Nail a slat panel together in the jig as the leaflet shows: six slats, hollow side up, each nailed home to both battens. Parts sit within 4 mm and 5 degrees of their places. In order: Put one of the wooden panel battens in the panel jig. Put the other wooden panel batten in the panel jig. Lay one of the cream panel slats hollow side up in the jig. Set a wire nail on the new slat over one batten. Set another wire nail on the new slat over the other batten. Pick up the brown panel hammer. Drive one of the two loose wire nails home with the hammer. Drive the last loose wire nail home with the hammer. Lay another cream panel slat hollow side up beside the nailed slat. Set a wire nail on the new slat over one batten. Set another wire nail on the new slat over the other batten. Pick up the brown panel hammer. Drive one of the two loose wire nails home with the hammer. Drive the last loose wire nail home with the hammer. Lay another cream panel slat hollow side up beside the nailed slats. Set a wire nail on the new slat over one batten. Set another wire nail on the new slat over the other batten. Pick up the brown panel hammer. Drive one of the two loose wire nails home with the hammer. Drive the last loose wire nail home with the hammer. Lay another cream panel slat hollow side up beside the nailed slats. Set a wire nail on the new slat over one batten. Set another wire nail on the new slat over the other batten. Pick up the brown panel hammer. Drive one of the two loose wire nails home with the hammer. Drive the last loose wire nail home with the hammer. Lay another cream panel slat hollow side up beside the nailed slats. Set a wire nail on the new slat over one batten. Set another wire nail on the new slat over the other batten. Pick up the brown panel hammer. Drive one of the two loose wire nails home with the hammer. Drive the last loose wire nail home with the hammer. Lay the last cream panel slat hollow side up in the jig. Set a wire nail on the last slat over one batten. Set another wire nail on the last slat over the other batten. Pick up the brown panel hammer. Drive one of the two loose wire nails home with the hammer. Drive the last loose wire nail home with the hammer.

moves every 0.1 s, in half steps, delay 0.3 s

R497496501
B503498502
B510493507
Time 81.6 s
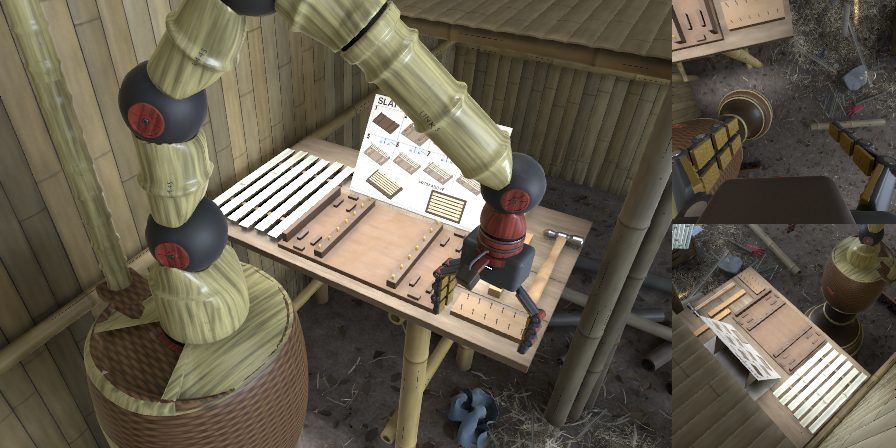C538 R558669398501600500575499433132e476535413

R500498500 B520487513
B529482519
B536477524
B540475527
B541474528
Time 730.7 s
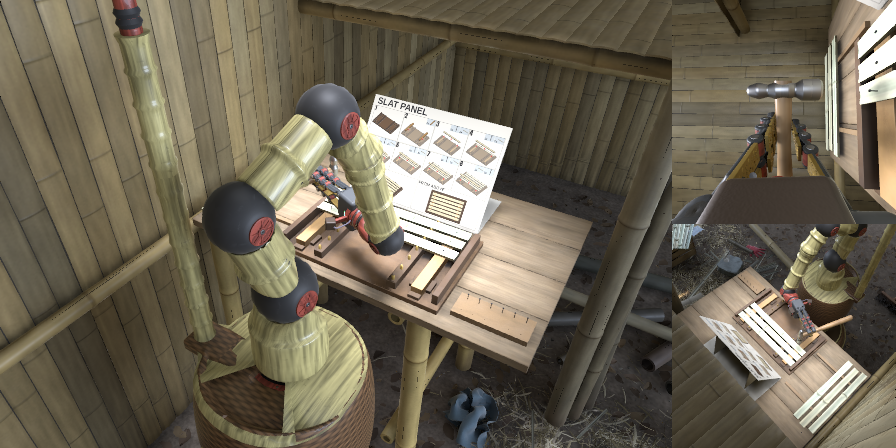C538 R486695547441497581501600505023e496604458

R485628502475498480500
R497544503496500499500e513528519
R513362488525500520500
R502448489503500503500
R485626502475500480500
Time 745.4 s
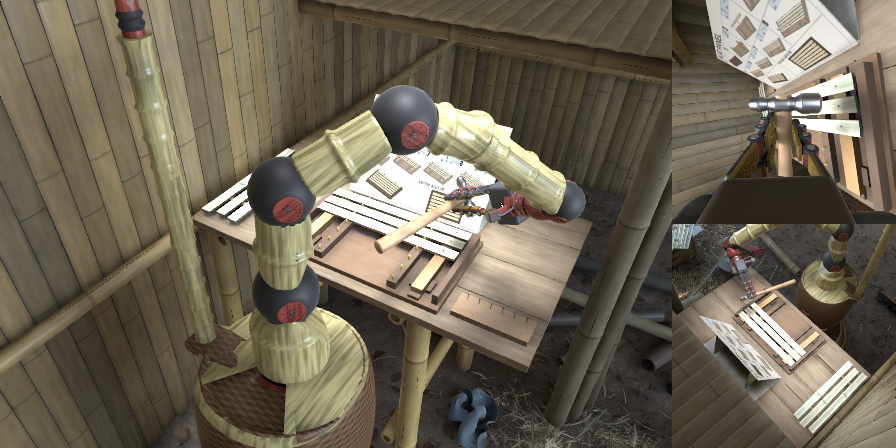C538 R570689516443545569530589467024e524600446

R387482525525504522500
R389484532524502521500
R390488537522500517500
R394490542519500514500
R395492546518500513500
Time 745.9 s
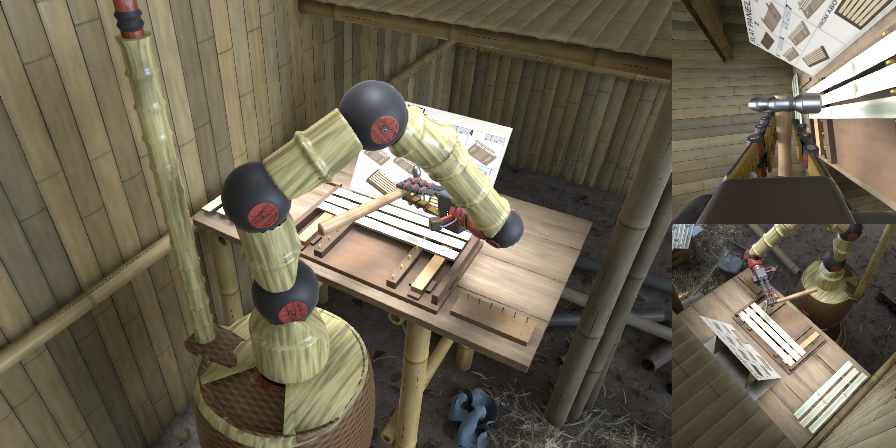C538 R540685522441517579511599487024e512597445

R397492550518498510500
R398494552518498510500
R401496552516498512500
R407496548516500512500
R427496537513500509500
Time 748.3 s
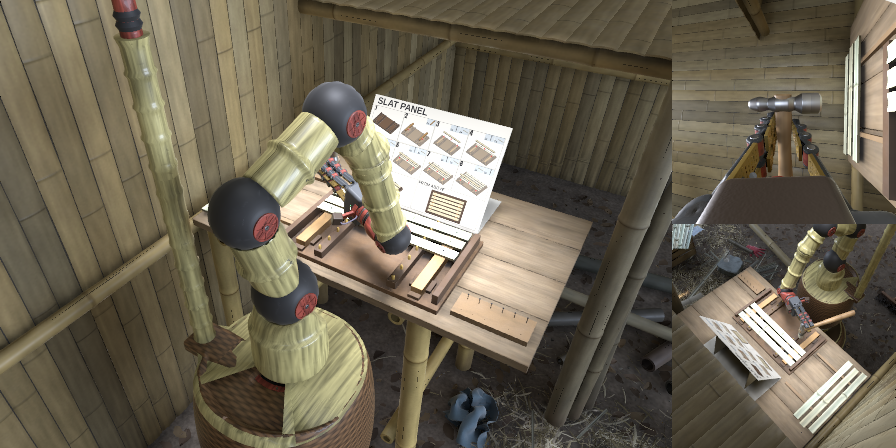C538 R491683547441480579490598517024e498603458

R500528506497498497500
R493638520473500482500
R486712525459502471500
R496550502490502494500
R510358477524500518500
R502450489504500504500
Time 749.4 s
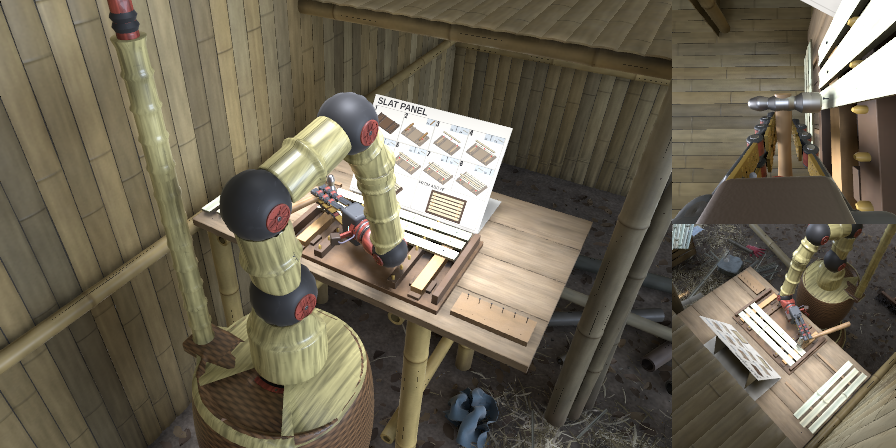C538 R488710550440499580502600503024e505611467

R496544504496500499500
R513362485527500521500
R502448489503500503500
R483626504475500480500
R496544504496500499500
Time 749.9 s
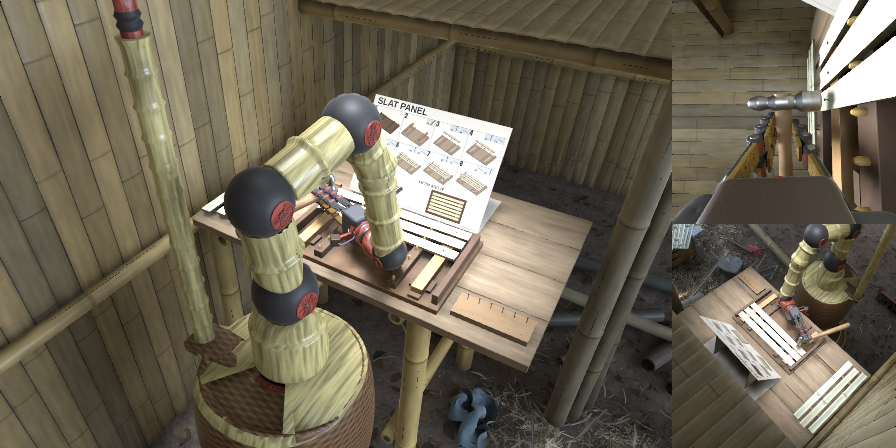C538 R489708550440496580500600505024e505613467

R515362486525500520500
R504448490503500503500
R483626504475500480500
R495544503496500499500
R513362485525500520500
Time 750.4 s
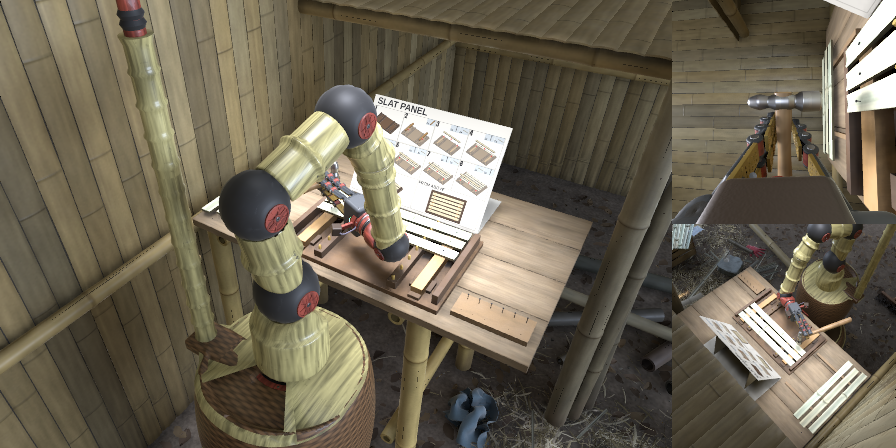C538 R490693549441489580496599511023e502607463

R504448490503500503500
R485626505475498480500
R496544504496500499500
R513362485527500521500
R502448489503502503500
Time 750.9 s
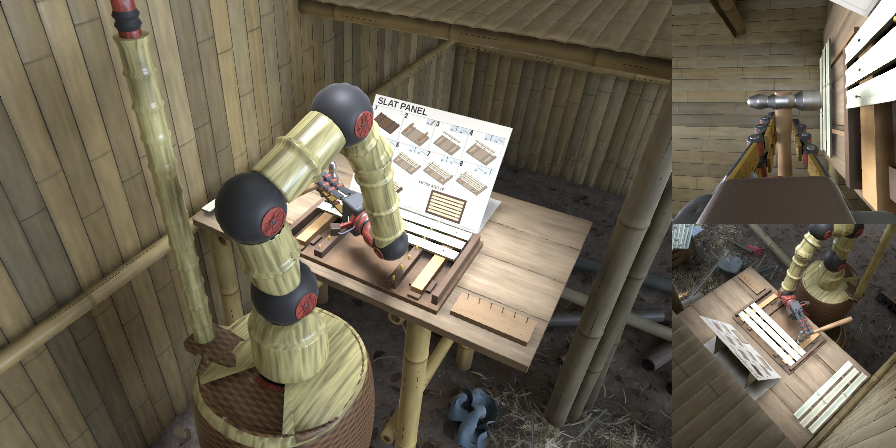C538 R488702548440497580500600505023e502606462

R483626504476500479500
R497542503497500497500
R516362485525500520500
R504450490502500504500
R482626505475498480500
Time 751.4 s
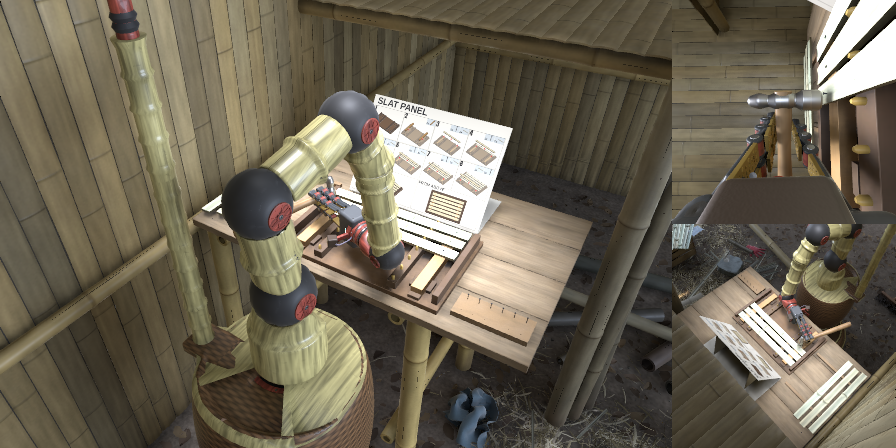C538 R487711549440499580503600503024e505611467

R496542504496500499500
R515362486525500520500
R504448490503500503500
R483624504476498479500
R495542503496500499500
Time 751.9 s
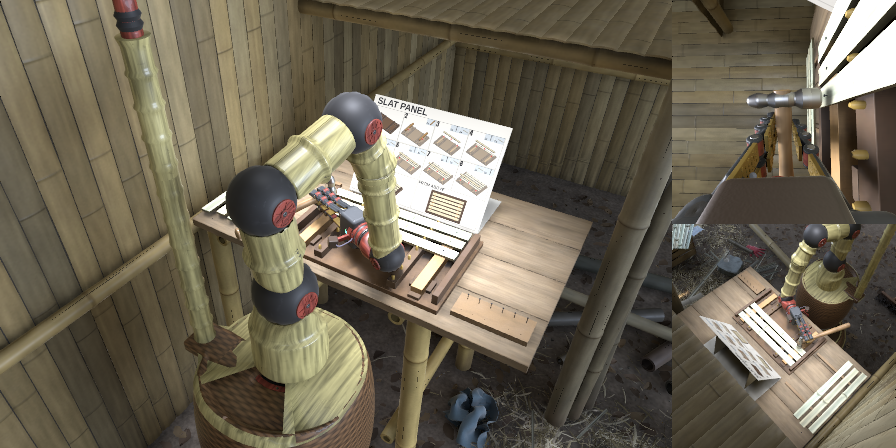C538 R487709549440496580500600505024e506612468

R513362485525500520500
R504448490503500503500
R485624505475500480500
R496542504496500499500
R516340482530500524500
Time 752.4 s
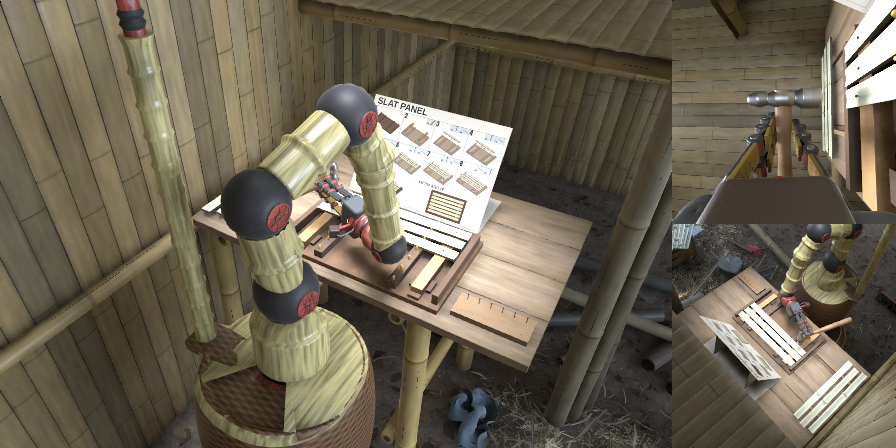C538 R489698548441490580495599509023e503607464

R514316469528498522500
R500412476
R501484496507498504500
hold
hold
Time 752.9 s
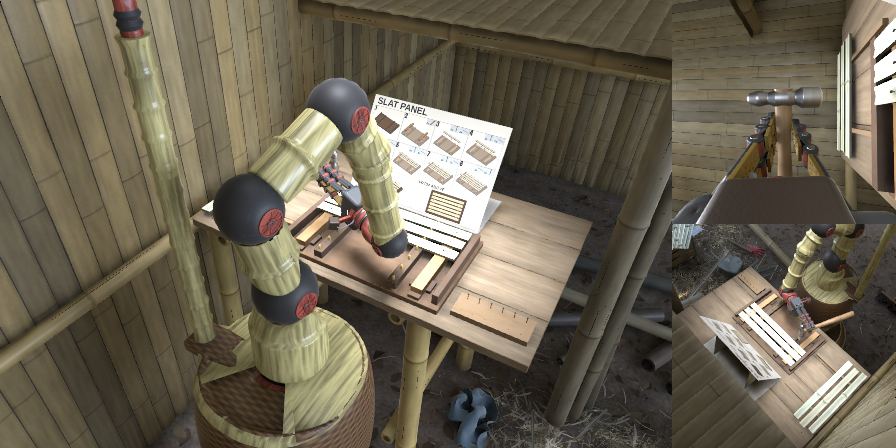C538 R488686545441483579491598515023e500603460

hold
hold
hold
hold
R503494505499502499500
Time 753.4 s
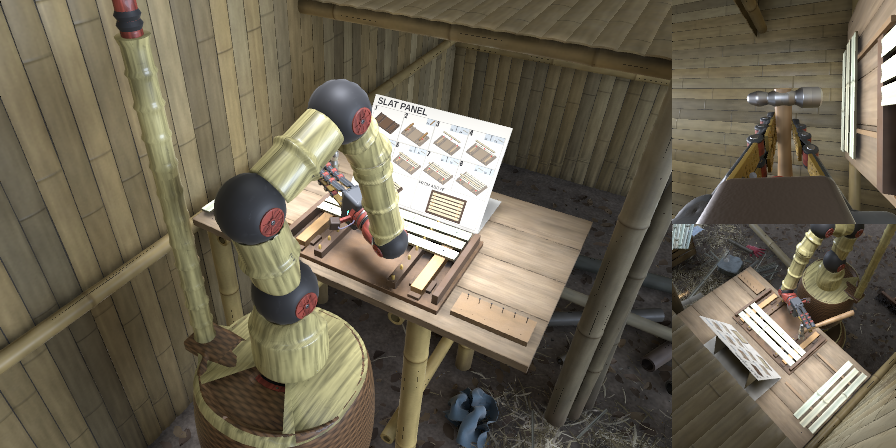C538 R489686545441481578490598517023e500603461

R501516511493502493500
R493628523472502478500
R487708526460502470500
R499552504491502495500
R510360480524500518500
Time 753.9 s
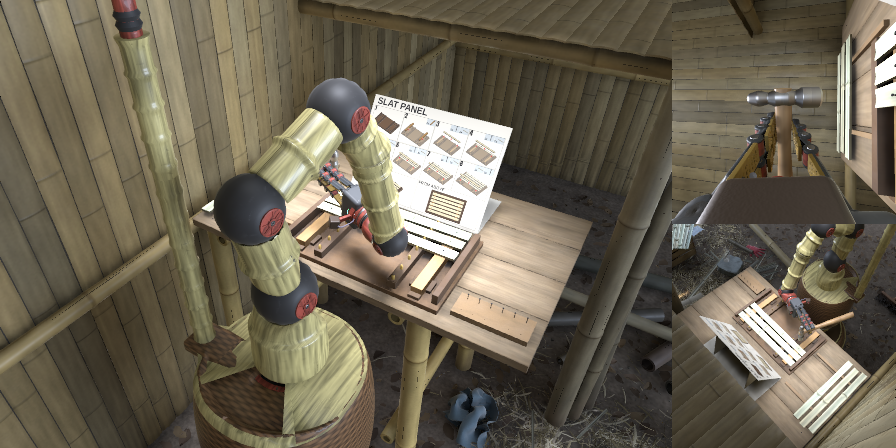C538 R489690548441487579495599512023e500603461

R501450487503500503500
R486628507475500480500
R499544507496500499500
R513362488525500520500
R502448489503500503500
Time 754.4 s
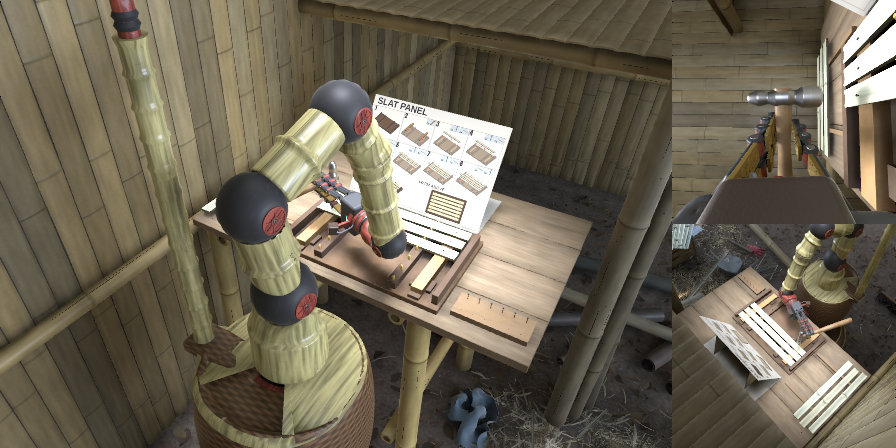C538 R487703548440499580503600503023e501604463

R485626502476500482500
R497542503497500500500
R513362488525500520500
R504448490501500501500
R485626502475500480500
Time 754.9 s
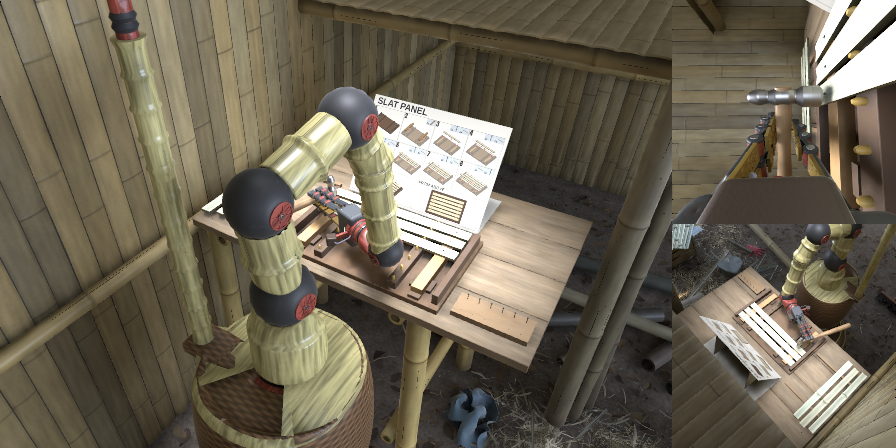C538 R486711550440501580504600501024e505609468

R497542503497500500500
R512362487527500521500
R504448490503500503500
R485626502476500479500
R496542504496500499500
